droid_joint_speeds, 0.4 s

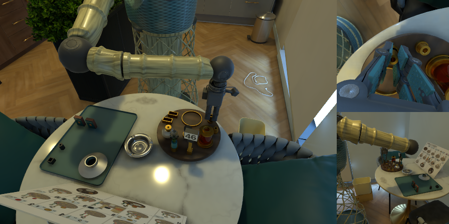R joints 70 24 89 102 71 85 18, 656 59 817, 0 0 -100, 88 -48 0, 13. Torso joints 716. Camera 1169 -229 1431, -68 13 -72, 22 98 -3

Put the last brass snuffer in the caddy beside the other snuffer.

[-0.01, -0.01, -0.01, -0.02, -0.01, -0.02, 0.00, 0.93, 0.000]
